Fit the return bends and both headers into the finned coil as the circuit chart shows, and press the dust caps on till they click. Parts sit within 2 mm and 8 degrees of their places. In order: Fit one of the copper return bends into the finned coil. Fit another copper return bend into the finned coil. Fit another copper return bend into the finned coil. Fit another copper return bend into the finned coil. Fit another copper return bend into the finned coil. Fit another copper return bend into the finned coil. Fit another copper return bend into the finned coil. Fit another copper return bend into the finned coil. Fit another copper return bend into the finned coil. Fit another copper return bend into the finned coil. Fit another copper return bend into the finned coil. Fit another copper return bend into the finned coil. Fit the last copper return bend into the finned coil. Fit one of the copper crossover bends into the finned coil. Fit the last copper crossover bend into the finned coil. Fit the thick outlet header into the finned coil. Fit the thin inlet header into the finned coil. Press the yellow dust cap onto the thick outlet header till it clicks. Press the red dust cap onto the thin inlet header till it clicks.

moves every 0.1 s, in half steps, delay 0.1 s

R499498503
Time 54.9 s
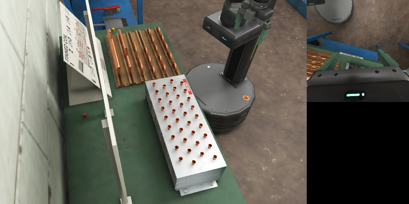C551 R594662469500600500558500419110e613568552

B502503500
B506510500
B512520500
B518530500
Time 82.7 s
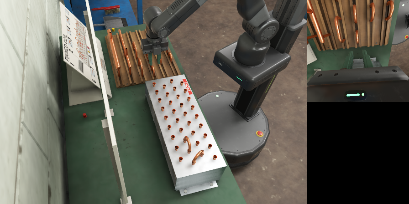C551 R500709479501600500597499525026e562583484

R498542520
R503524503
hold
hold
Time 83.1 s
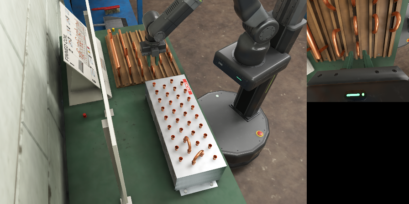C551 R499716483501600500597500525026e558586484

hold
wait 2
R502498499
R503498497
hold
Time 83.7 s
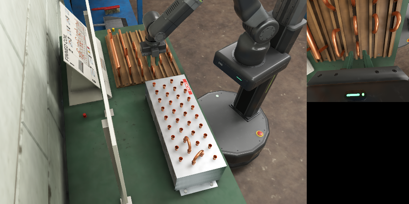C551 R499716483500600500597500525026e558585484

hold
hold
R503508501
R503520501
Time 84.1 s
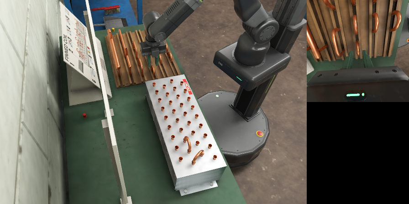C551 R499717482500600500597500525026e557586483

R502526499
R502522499500500500474
R502514499
R503508501
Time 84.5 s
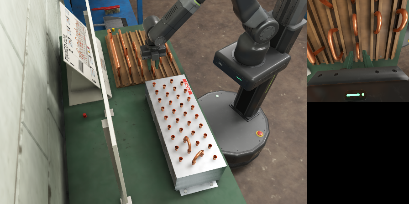C551 R499722482500600500597500525026e554588482

hold
hold
R502498499
hold
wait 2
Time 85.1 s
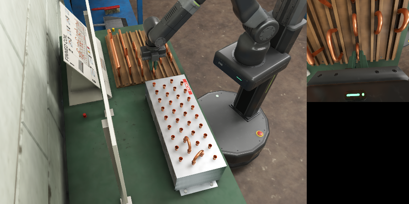C551 R499722482500600500597500525009e554589482

R502480499
R503460497
R509436482
R515424465
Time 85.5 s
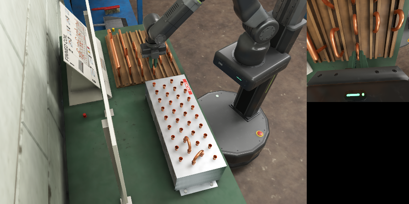C551 R500717482500600500597500525009e557586483

R520422444
R526428429499500498500
R531432419
R532438417
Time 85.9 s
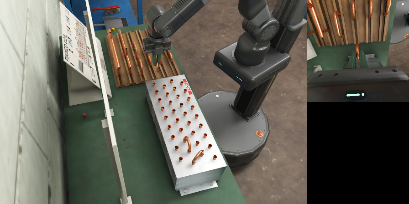C551 R504701469500600500597500525009e569579481

R535446413497502499500
R536454411
R539464408499500498500
R541472405
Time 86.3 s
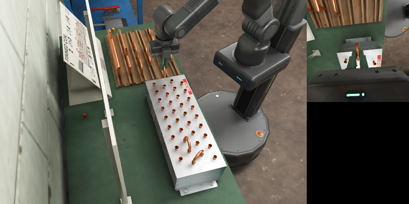C551 R511690450501600499597499524009e579575477

R543478404501500497500
R544482404
R544486404
R547486405499500498500
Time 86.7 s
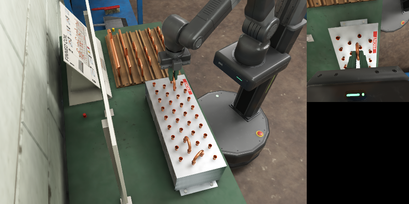C551 R521685426502600501597498524009e585576468

R547486405
R547488405500498500500
R545488406
R548488407500500500500
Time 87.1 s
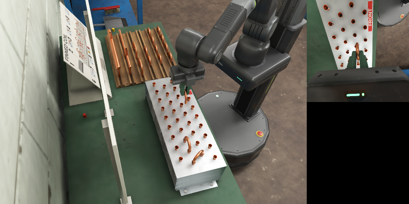C551 R531683405502600501597497525009e589578459

R547490405
R547492405498500501500
R547496405
R546498409499498503500
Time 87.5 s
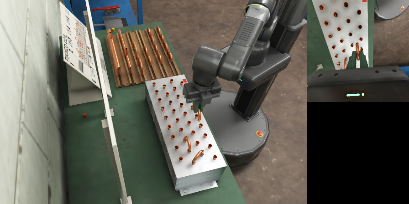C551 R540681387502600501597498525009e591581452

R540510422497498503500
R531524438
R517534464
R508536487
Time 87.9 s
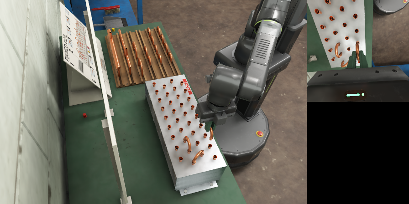C551 R548686370500600501597499526009e594588440

R503522501498500501500
R501506504
hold
hold
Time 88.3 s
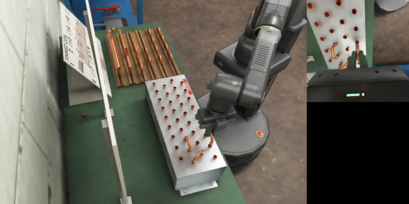C551 R548689370500600500597500526009e593588439

hold
hold
R500498506
hold
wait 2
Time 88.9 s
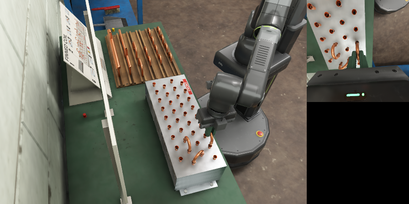C551 R548689370500600500597500526009e593588439

R499500503
R499504503
R499508503
R501508502
R501508502
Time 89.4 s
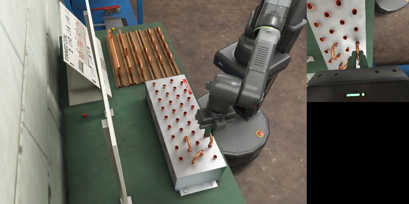C551 R548690370500600500597500526009e593589439

R501510504
R501510504
R501508502
R499506503
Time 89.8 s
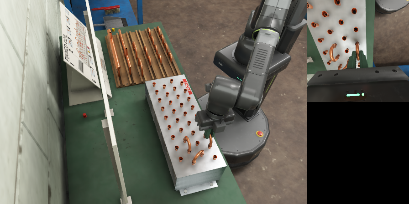C551 R548693370500600500597500526009e593589438

hold
hold
R501500504500500500517
hold
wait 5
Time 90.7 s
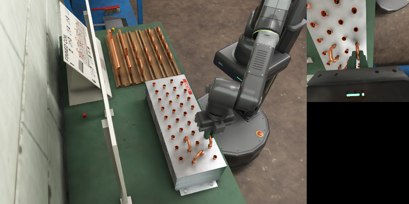C551 R548694370500600500597500526009e593590438

hold
hold
hold
R499488503
